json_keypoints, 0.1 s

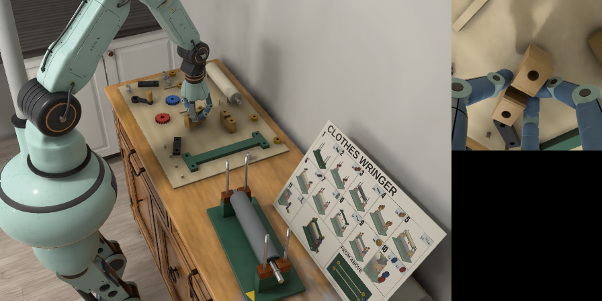R 441 132 51, 0 0 -100, 36 -93 0, 17, tips 0 -24 147, 7 10 142, -7 10 142. Base. Camera -50 -1070 1061, 33 67 -67, 90 -44 1
{"arm": {"points": [440.4, 131.5, 170.9, 434.3, 148.8, 50.9, 447.5, 114.3, 50.9], "thumb": [0.0, -24.2, 146.5], "index": [7.0, 10.4, 141.9], "middle": [-7.4, 10.4, 141.6]}, "base": [0.0, 0.0, 0.000]}

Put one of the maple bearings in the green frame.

{"arm": {"points": [432.5, 109.1, 195.8, 428.4, 120.0, 75.9, 435.9, 99.2, 75.7], "thumb": [0.0, -7.5, 138.7], "index": [0.6, -0.1, 136.0], "middle": [-0.7, -0.1, 135.8]}}
